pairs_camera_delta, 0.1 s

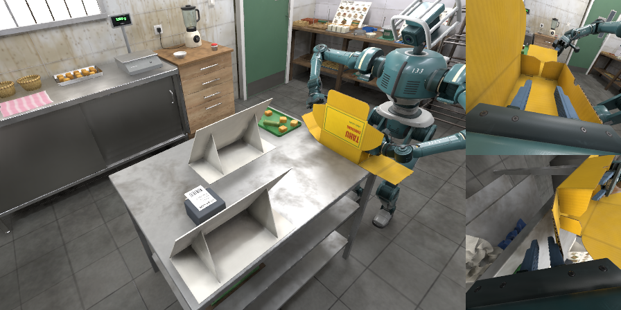R 472 -215 1504, -2 96 -29, 33 -26 -91, 19. L 600 -77 1266, -51 -35 79, 85 -35 39, 46. Base. Camera 1634, -6 -80 -60

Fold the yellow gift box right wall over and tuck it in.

R: position x=-18 y=-1 z=-31 rotation rx=+0.2 ry=-0.1 rz=-0.5 grip=+13 | L: position x=+2 y=+8 z=+7 rotation rx=+1.4 ry=-0.1 rz=+0.2 grip=+1 | base forward=+0 left=+0 turn_left=+0.0
